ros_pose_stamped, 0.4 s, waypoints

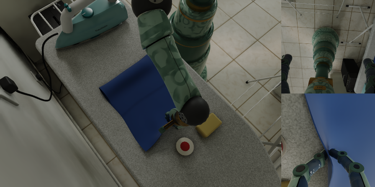R 330 -488 911, -17 -7 -98, -99 1 17, 0, tips 0 -3 98, 0 6 99. L 357 -26 1234, 0 0 -100, 0 -100 0, 83, tips 0 50 96, 0 -49 97. Camera 383 -651 1533, -27 23 -94, 63 77 1
right_pose: {position: {x: 0.3296, y: -0.4877, z: 0.9111}, orientation: {x: 0.702, y: -0.706, z: -0.033, w: 0.085}}
right_gripper: {position: 0.0000}
right_thumb: {thumb_x: 0.0000, thumb_y: -0.0029, thumb_z: 0.0980}
right_index: {index_x: 0.0000, index_y: 0.0060, index_z: 0.0988}
left_pose: {position: {x: 0.3572, y: -0.0256, z: 1.2337}, orientation: {x: -1.000, y: 0.000, z: 0.001, w: 0.001}}
left_gripper: {position: 0.0832}
left_thumb: {thumb_x: 0.0000, thumb_y: 0.0497, thumb_z: 0.0964}
left_index: {index_x: 0.0000, index_y: -0.0493, index_z: 0.0967}

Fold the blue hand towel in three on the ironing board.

right_pose: {position: {x: 0.3097, y: -0.4867, z: 0.9245}, orientation: {x: 0.707, y: -0.705, z: 0.054, w: -0.017}}
right_thumb: {thumb_x: 0.0000, thumb_y: 0.0181, thumb_z: 0.0846}
right_index: {index_x: 0.0000, index_y: -0.0243, index_z: 0.0783}
left_pose: {position: {x: 0.3573, y: -0.0253, z: 1.2337}, orientation: {x: -1.000, y: 0.000, z: 0.001, w: 0.002}}
